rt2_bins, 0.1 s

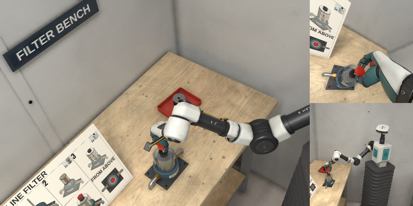R 637 -128 187, 0 0 -100, 62 -78 0, 31, tips 15 22 124, 24 68 125, 6 70 126, -10 43 56, -22 42 51. Base. Camera 454 576 1254, 16 -64 -75, -99 -11 -12

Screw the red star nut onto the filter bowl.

0 128 128 127 128 128 128 210 128 128 128 128 128 128 128 128 128 128 128 128 128 128 128 128 128 128
